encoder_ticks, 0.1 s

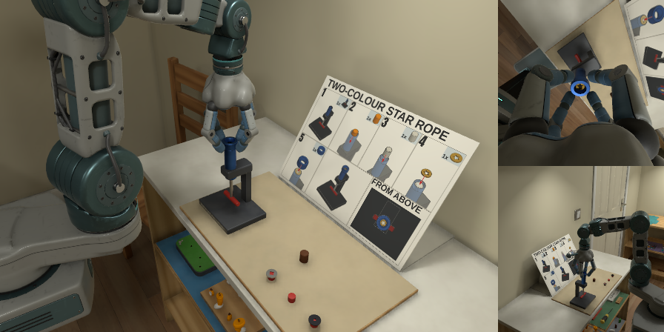R joints 17 -36 1 113 1 67 93, 517 53 990, 0 0 -100, 27 -96 0, 40, tips 0 -30 157, 30 0 157, 0 29 157, -30 0 157. Torso joints 559. Camera 152 -636 1440, 43 71 -55, 86 -51 0
2241,1638,2054,3333,2055,2807,3102,40,0,-30,157,30,0,157,0,29,157,-30,0,157,559

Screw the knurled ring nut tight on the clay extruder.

2300,1556,2076,3308,2055,2807,2819,41,0,-31,157,29,0,157,0,30,158,-30,0,157,559
